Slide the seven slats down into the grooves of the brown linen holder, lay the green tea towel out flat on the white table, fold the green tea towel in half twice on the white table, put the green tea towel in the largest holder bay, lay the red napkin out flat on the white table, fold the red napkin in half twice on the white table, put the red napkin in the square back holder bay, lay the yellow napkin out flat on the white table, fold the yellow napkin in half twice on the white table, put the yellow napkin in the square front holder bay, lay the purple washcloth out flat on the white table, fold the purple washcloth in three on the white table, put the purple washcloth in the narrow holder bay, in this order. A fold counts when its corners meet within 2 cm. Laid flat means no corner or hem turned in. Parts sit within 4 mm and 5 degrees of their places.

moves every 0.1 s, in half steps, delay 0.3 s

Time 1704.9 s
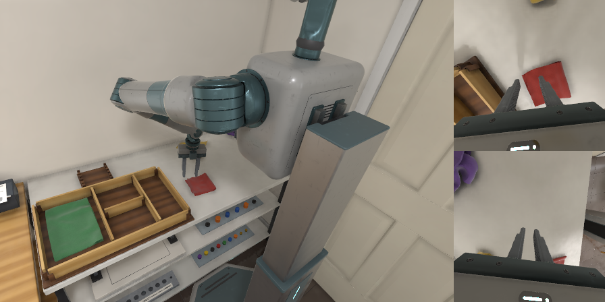C534 R537685561503597474530475408022e611595546 L478705491498600500596502527050e429586445

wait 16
L512500497500496500505
L528502496500492500507
L555506494500484500500
L575508494499478502512e544524531
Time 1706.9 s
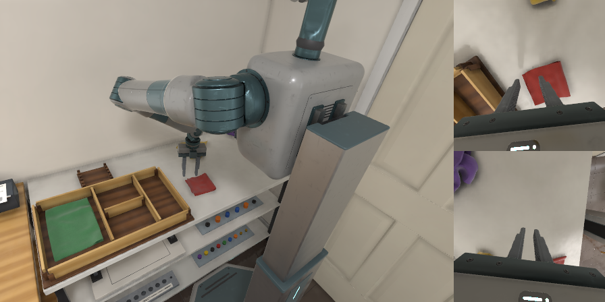C534 R537685561503597474530475408022e611595546 L478704491498600500596502527050e429585445

L590510494499474502500
L595510494499474502510
L579508495499478502500
L558504497500484500500
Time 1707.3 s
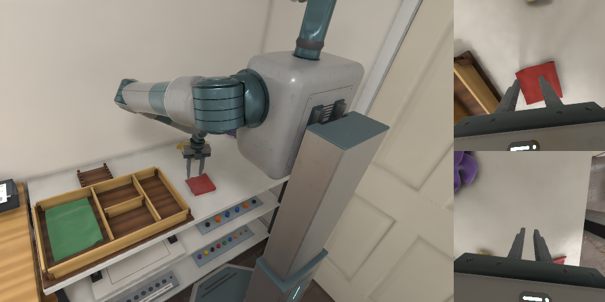C534 R537685561503597474530475408022e611595546 L483705491498600500594502533050e433588448

L531502496
L514500495500496500500
hold
hold
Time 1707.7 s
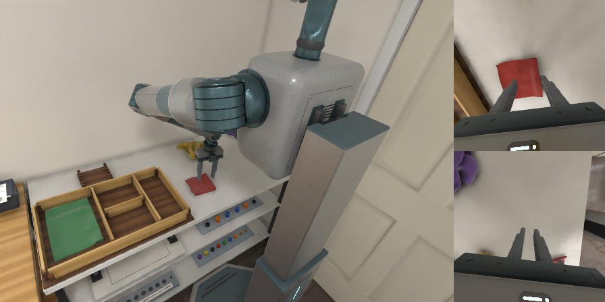C534 R538685561503597474530475408022e611595546 L499707490497600498588503547064e441593453

hold
L494496498501496496503
L490492497500492493491
L480486497501484486500
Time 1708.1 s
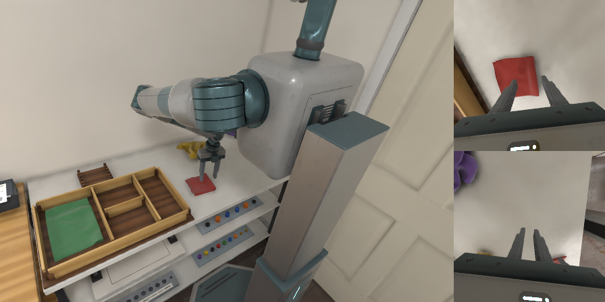C534 R537685561503597474530475408022e611595546 L501707490497600498588503548064e443593454

L472482497501478478484
L468478496502474474500
L465478496502472471485
L465478496500470470500
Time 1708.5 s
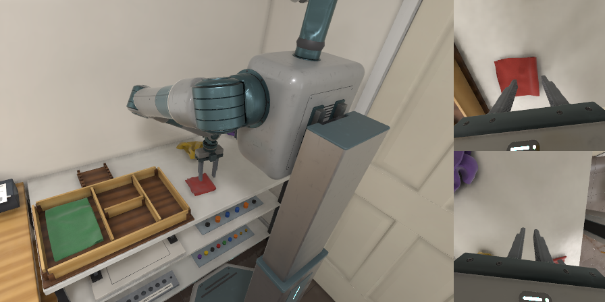C534 R537685561503597474530475408022e611595546 L499706490502600498585499553064e440593451

L465480496500470470500
L468486499497470470500
L471492498493470470500
L474498498490470470500
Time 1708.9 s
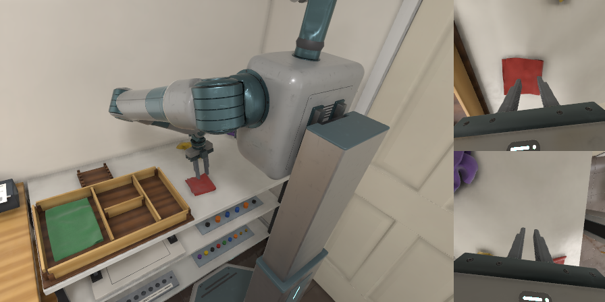C534 R537685561503597474530475408022e611595546 L493702490519598501573486566041e428593441

L478500499487472470503
L480502497487472470500
L478504499487472470495e492530461
L480504497487472470500
